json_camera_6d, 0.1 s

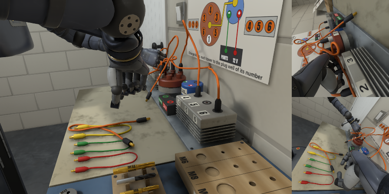R -60 15 445, -11 91 39, 13 -38 92, 12, tips 17 28 106, 17 66 108, 7 43 74, -10 40 66, -21 39 60. L 101 -137 909, 86 25 45, -37 -31 87, 2, tips 16 -35 106, 18 -58 108, 7 -45 62, -10 -43 56, -22 -42 51. Base. Camera 321, -6 -93 -37
{"right": {"position": [-0.060, 0.015, 0.445], "rotation": [-0.985, -0.152, 0.080, 0.133, -0.376, 0.917], "gripper": 0.012, "thumb": [0.017, 0.028, 0.106], "index": [0.017, 0.066, 0.108], "middle": [0.007, 0.043, 0.074], "ring": [-0.010, 0.040, 0.066], "little": [-0.021, 0.039, 0.060]}, "left": {"position": [0.101, -0.137, 0.909], "rotation": [-0.355, 0.918, 0.175, -0.371, -0.311, 0.875], "gripper": 0.002, "thumb": [0.016, -0.035, 0.106], "index": [0.018, -0.058, 0.108], "middle": [0.007, -0.045, 0.062], "ring": [-0.010, -0.043, 0.056], "little": [-0.022, -0.042, 0.051]}, "base": [0.000, 0.000, 0.000]}

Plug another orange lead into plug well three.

{"right": {"position": [-0.058, 0.015, 0.446], "rotation": [-0.985, -0.154, 0.080, 0.133, -0.375, 0.917], "gripper": 0.012, "thumb": [0.017, 0.028, 0.106], "index": [0.017, 0.066, 0.108], "middle": [0.007, 0.044, 0.074], "ring": [-0.010, 0.040, 0.067], "little": [-0.021, 0.039, 0.060]}, "left": {"position": [0.101, -0.127, 0.919], "rotation": [-0.365, 0.913, 0.179, -0.375, -0.321, 0.870], "gripper": 0.000, "thumb": [0.021, -0.057, 0.091], "index": [0.023, -0.035, 0.092], "middle": [0.007, -0.045, 0.063], "ring": [-0.010, -0.043, 0.056], "little": [-0.021, -0.041, 0.052]}, "base": [0.000, 0.000, 0.000]}
